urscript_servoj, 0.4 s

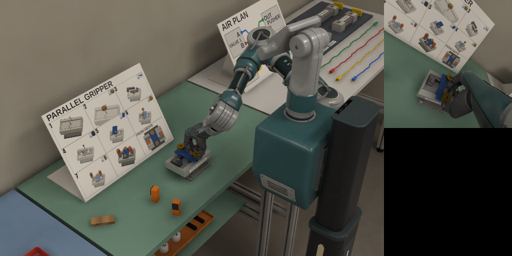R joints 98 30 -110 136 51 -91 120, 406 -20 75, 0 0 -100, 99 -17 0, 17, tips 14 30 124, 24 61 125, 6 62 125, -10 43 56, -22 42 51. Torso joints 624. Base. Camera -444 1046 1162, 51 -63 -59, -78 -63 0
servoj([1.7170, 0.5185, -1.9180, 2.3691, 0.8854, -1.5959, 2.0919])
rq_move(211)
set_thumb([0.014, 0.030, 0.124])
set_index([0.024, 0.061, 0.125])
set_middle([0.006, 0.062, 0.125])
set_ring([-0.010, 0.043, 0.056])
set_little([-0.022, 0.042, 0.051])
set_torso([0.624])
set_base([0.000, 0.000, 0.0000])

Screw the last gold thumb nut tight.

servoj([1.6958, 0.4696, -1.8859, 2.3314, 0.9557, -1.6993, 2.2136])
rq_move(250)
set_thumb([0.017, 0.049, 0.118])
set_index([0.022, 0.054, 0.122])
set_middle([0.006, 0.052, 0.121])
set_little([-0.021, 0.042, 0.051])
set_base([0.000, 0.000, 0.0002])
